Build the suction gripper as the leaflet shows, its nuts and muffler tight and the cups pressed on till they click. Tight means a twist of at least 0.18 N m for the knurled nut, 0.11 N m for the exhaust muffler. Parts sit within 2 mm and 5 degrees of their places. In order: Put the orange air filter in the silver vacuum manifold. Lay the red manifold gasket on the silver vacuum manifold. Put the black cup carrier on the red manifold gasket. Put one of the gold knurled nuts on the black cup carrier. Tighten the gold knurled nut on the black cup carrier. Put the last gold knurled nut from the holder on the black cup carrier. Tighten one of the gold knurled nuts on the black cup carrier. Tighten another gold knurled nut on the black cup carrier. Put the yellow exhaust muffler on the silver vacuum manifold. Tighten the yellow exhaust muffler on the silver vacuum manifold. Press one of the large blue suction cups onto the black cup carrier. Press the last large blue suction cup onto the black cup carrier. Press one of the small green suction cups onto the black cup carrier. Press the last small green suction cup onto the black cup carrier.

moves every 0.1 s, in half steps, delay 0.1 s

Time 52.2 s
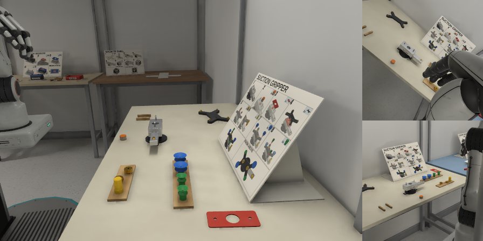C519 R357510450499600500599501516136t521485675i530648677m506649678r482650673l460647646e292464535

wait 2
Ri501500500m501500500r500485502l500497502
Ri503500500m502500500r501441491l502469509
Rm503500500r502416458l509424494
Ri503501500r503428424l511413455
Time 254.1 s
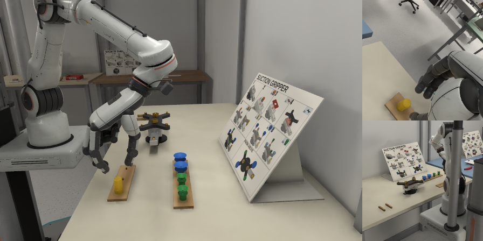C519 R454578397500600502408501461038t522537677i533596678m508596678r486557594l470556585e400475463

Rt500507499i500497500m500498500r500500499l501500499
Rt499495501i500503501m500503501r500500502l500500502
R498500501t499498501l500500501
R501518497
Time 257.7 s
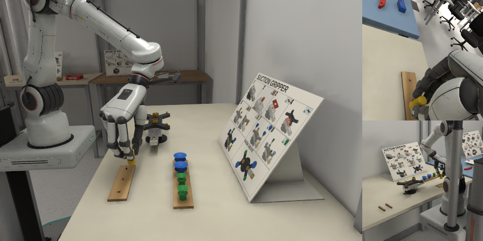C519 R461579419500600500457500410010t521551676i534582678m509583677r486560580l469559573e383466479

R523480589502426499500
R524482591502424499500
R521482590502424499500
R521482590503424498500
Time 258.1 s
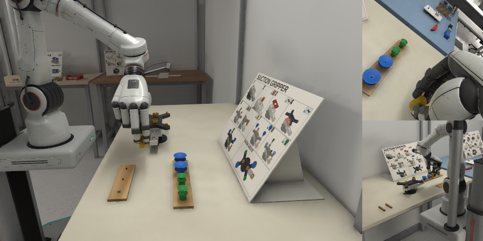C519 R466575439499600499514500401010t521551676i534582678m509583677r486560580l469559572e365464485

R521484583504430499500
R520488574504438499500
R514492544503462498500
R505496514503486498500
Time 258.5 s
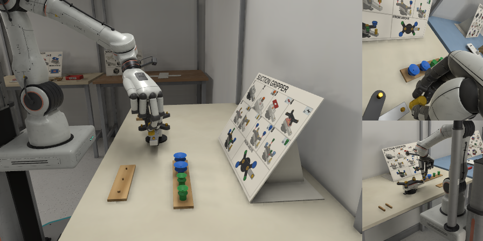C519 R471572458498600499563500423010t521551676i534582678m509583677r486560580l469559572e352465486

hold
hold
R500498500503502498500
hold
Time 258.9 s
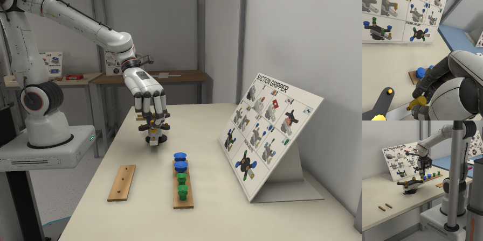C519 R471572460499600500568500427010t521551676i534582678m509583677r486560580l469559572e351465486

R500506500
R499522503
R499532503500504500500i498490496r499501499
R498524501500514500500
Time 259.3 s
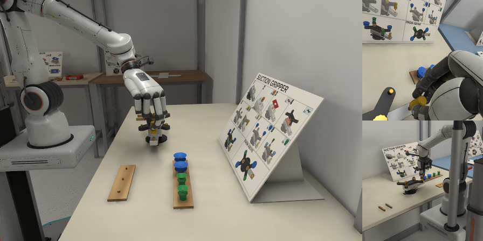C519 R471574461500600501568501426010t521551676i534582678m509583677r486560580l469559572e352465486

R499512498500532500500
R500504500500560500500
R503504501501582502500
R504504499499594503500
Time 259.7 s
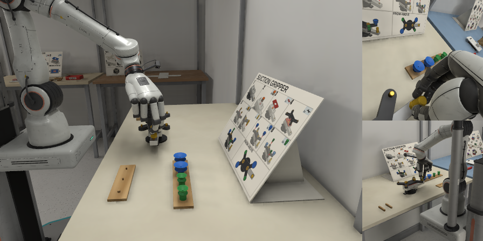C519 R471577461501600501546501411010t521551676i535582678m509583677r485561579l469559572e359464485

R503504498499602503500
R502504499501610504500
R502504499502612503500
R503504498502612503500
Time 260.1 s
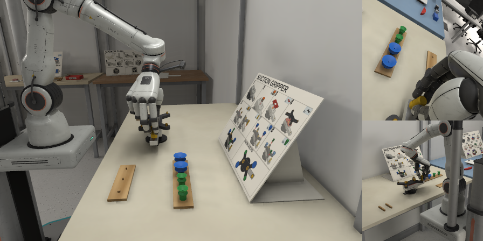C519 R472577460502600501472501404010t521551676i535582678m509583677r485561579l469559572e383466487

R501504497502612503500
R501506497502612503500
R498506497503610501500
R498504497503610501500
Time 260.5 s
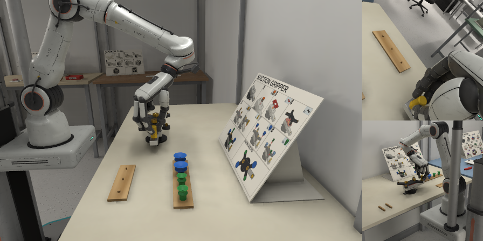C519 R472577459501600500409501459010t521551676i535582678m509583677r485561579l469559572e404474483

R497504495504610499500t504516495
R497500495504606499500
R497500495503596498500
R498498497503578498500
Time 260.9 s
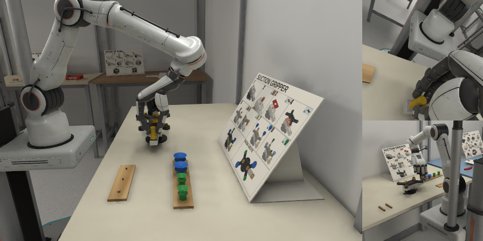C519 R472578459501600499408501539010t521551676i535582678m509583677r485561579l469559572e410478474

R496498498503552498500
R496498498502526499500
hold
hold
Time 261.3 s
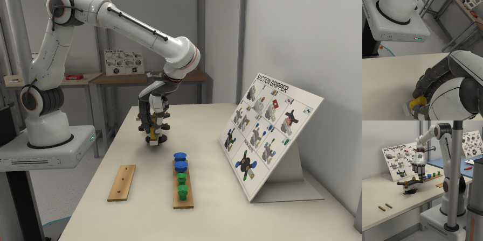C519 R471578459500600499432501573010t521551676i535582678m509583677r485561579l469559572e407477470

R497498499501496497500t503513496i497491498m500495498
R496496501502494499500t501506498i499496499m500498499
R497496499500492500500t500499500i500500499m500501500
R497498499500486500500i501501499
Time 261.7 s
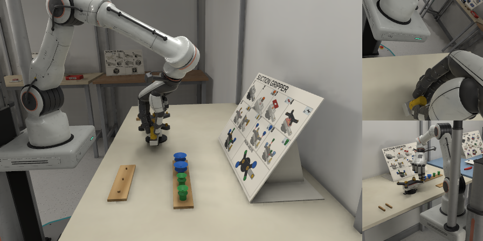C519 R471577459501600500431501572011t521550677i534582678m509583677r485561579l469559572e407477470

R497498499500458500500t500499500i500502500m500502500
R498498501500428500500t500498500i500502500m500503500
R499498503499410498500t500495500i500505501m500504500r500500501l500500501
R499498503497402499500t500493500i500506500m500507500r500499502l500499502
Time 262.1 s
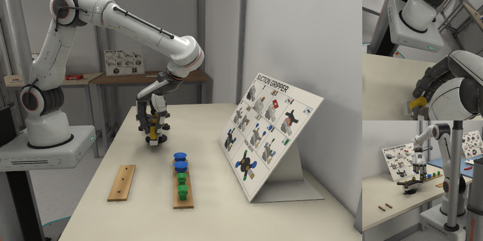C519 R471577459501600501412501547015t521548677i535584678m509585677r485561579l469559572e409477473

R497498502497400502500t500495500i499505500m500505500r500497509l501497508
R497500502497398502500m500502500r500498506l501498505
R498498501498398501500r501496506l502497505
R498498501498398501500r501498505l501498504
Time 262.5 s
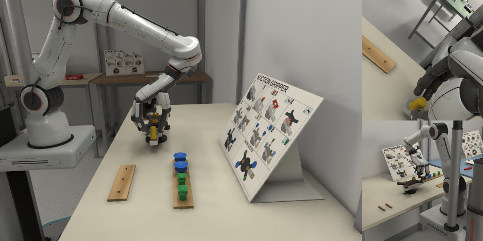C519 R471577459501600501404502473027t521542677i534590678m509591677r486558586l469556578e406475481

R498498501497400499500
R497498502497398499500
R496496501499398498500r499501502l500501502
R497496499499398498500r499501502
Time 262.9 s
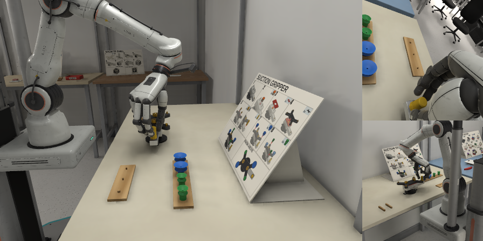C519 R472578459500600502450501413027t521542677i534590678m509591677r487556591l470554582e391468486

R497496499499402498500l500501502
R497498499499406498500r500500502
R496498501501410497500r500500501
R496498501501418497500t500503500i500498500m500498500
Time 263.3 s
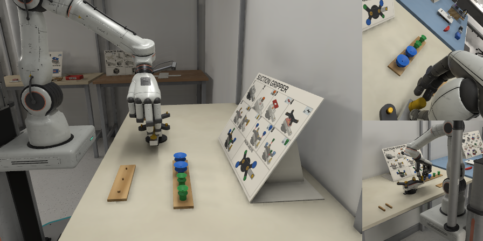C519 R472577459498600501532501405027t521542677i534590678m509591677r486557594l469555584e363464485

R497496499499450496500t500509500i500493500m500493500
R498498501501480494500t500511500i500489500m500489500
R498500501501492497500t500504499i500499500m500499500
R499498498500500500500t501507497i499499499m500500499r500501496l501501497
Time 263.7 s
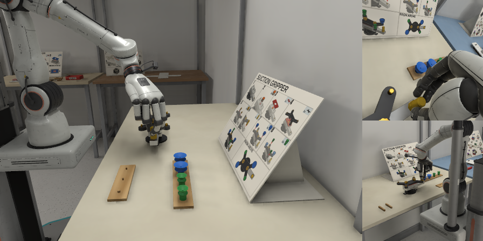C519 R471577460499600500561501421015t521548677i534584678m509585678r486557594l469555585e356464485

R501500497502534499500t502513495i498497498m500498497r500500496l501501496
R502500499502570499500t502514495i499495498r500500496
R504498499500590500500t502514496i499494498m499495498r500500496l501501496
R503498498498598501500t502514496r500500496
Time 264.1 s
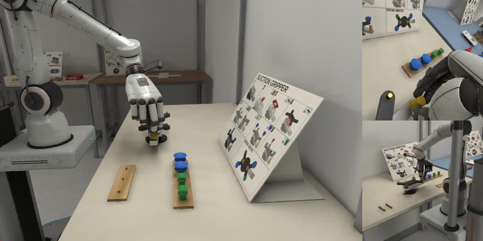C519 R471577460500600502539501408013t521550676i533584677m509583676r486557590l470556581e362464485

R503498498499602503500r500501496l501501497
R503498498501606502500t503515496m500499500r500501496l500501497
R502498496501608502500r500501496l500501497
R502498496501608502500t504514496r500501496l500501497
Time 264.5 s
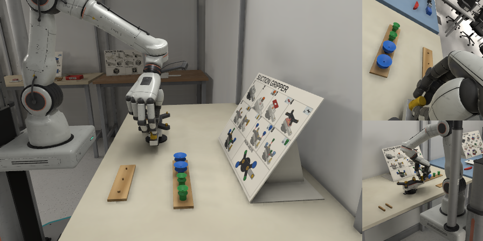C519 R471577460502600501464501407011t519550676i533583677m508581675r486558585l470558577e385466487

R501500494502608503500r500501496l500501497
R499500496502608503500t505515495i499494498m500497499l500501497
R499500496501606502500r499502498
R498500494503606501500t505515496
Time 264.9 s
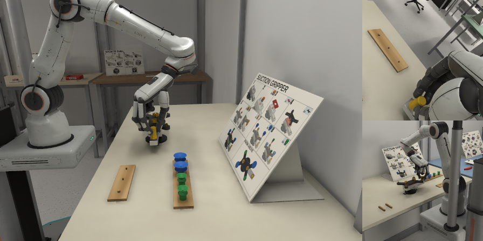C519 R472577459501600500407501463011t519550676i533584677m508582676r486559581l469559573e405474483

R497500495502606499500
R497500495502602499500
R495498496503598498500
R495498496503588498500t504511497i499495499
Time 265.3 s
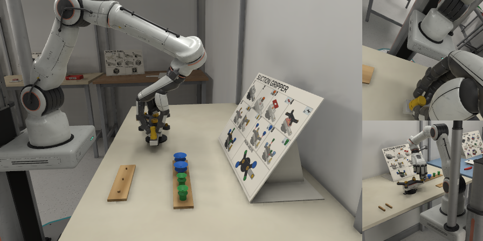C519 R472577459501600498409501540011t520551676i534584677m508582676r486560580l469559572e410478474

R496498498503552498500t501504499i500498500m500499500
R494498499503512498500t500499500i500501500m500501500
R496500501502496499500t500499500m500501500
R497500499500494500500t501498500i500502500m500502500
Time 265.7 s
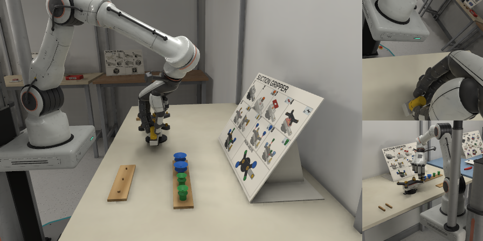C519 R471577459501600499432501573012t519550676i534584678m508582676r486560580l469559572e407476470

Rt501498500i500503500m500503500
R497498499502498499500t501496500i500504500m500505500
Ri500502500m500505500
Rt500497500i500501500m500503500r500499502l500499502
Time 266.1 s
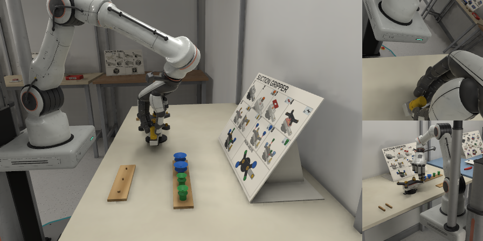C519 R471577459501600500430501571018t520547676i534587677m508586676r486560580l469559572e407477470

R498500501500494500500t501498500i500501500m500502501l500498505
R498500501500462500500t501498500i500502500r500498509l501496506
R498498501499428498500m501502501r500499506l501498507
R499498503497410499500t501499500m501501501r500499504l501500505
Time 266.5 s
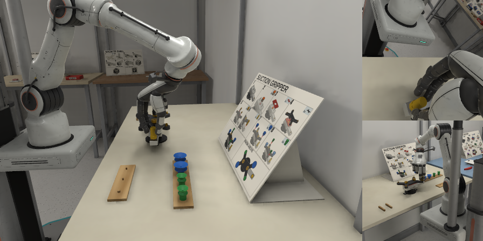C519 R471578459501600500421501561025t520543676i534589677m508589677r486559583l469557576e408477471

R499498503498402501500i500501501r500500503l500501504
R498498501498398501500r500500503l501500502
R498498501497396502500r500500503l501500502
R498498501496396501500r500500503l501499502
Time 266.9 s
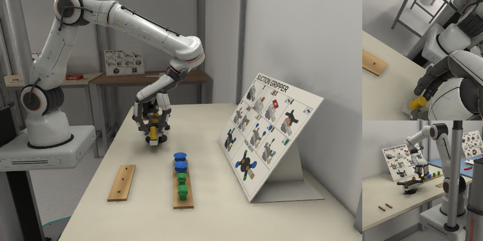C519 R471577459502600502400502494027t521543676i534591678m509590678r486558589l469557582e408476479

R498498501497398499500r500500503
R497496499497400499500
R497496499497398499500r500499502
R496498501497396499500
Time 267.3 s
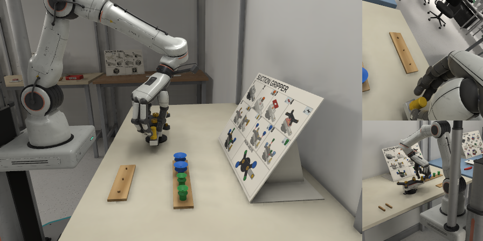C519 R472578459501600502433502426027t521543676i534591678m509590678r486558593l470556584e396470486

R496498501497398499500
R497496499499402498500
R497496499499404498500
R496498501501410497500
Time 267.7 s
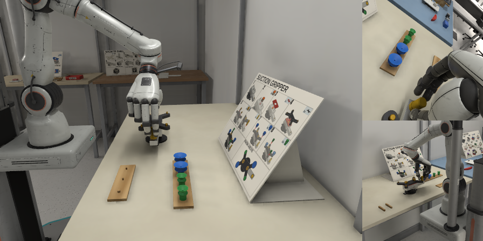C519 R472578459499600501506501400027t521543676i534591678m509590678r486557594l470556584e374464486

R496498501501420497500t500502500i500496499m500497500
R497498499499448496500t500507500i500490499m500492500
R497498499499478496500t500505500i500494500m500496500
R500498500501492497500t500504499i499498500m500499499r500500499
